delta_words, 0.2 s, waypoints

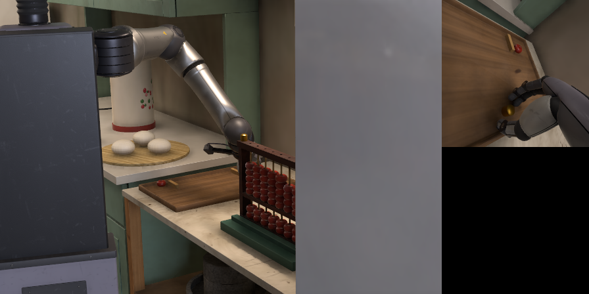R 55 608 1901, 0 100 0, 38 0 93, 33, tips 12 17 104, 20 62 105, 5 62 105, -8 34 55. Base. Camera 628, -1 25 97, 100 3 0

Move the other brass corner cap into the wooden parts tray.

R right 1 up 7 close 1t500500500i500500499m500500500r500500500 B500500500
